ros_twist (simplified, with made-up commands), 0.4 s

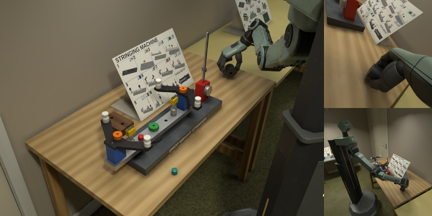R 727 -62 37, -1 0 -100, 16 99 0, 35, tips 25 25 149, 30 80 150, 8 79 147, -14 52 67. Base. Camera -684 579 895, 79 -15 -59, -19 -98 1

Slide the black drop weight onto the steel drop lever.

twist: {linear: {x: 0.000, y: 0.000, z: 0.000}, angular: {x: 0.00, y: 0.00, z: 0.00}}
gripper: {position: 0.020}
thumb: {thumb_x: 0.000, thumb_y: 0.000, thumb_z: 0.000}
index: {index_x: 0.000, index_y: 0.000, index_z: 0.000}
middle: {middle_x: 0.000, middle_y: 0.000, middle_z: 0.000}
ring: {ring_x: 0.000, ring_y: 0.000, ring_z: 0.000}
cmd_vel: {linear: {x: -0.207, y: 0.000}, angular: {z: 0.000}}
